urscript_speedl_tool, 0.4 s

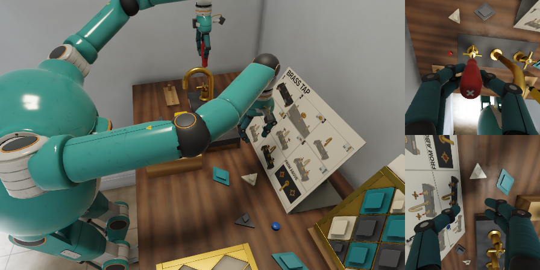R 159 542 627, 0 100 0, -97 0 -22, 44, tips 0 -31 146, 12 30 147, -12 30 147. L -2 419 988, -1 100 0, 28 0 -96, 17, tips 0 17 145, 12 -19 146, -12 -14 146. Base. Camera 692, -1 65 76, 100 2 0

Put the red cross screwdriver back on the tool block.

speedl(in_tool([0.000, 0.000, 0.000, 0.00, 0.00, 0.00]), a=5) # right
rq_move(167) # right
set_thumb([0.000, 0.000, 0.000]) # right
set_index([0.000, 0.000, 0.000]) # right
set_middle([0.000, 0.000, 0.000]) # right
speedl(in_tool([0.000, 0.002, 0.000, -0.01, 0.01, 1.15]), a=5) # left
rq_move(252) # left
set_thumb([0.000, 0.000, 0.000]) # left
set_index([0.000, 0.000, 0.000]) # left
set_middle([0.000, 0.000, 0.000]) # left
set_base([0.000, 0.000, 0.000])
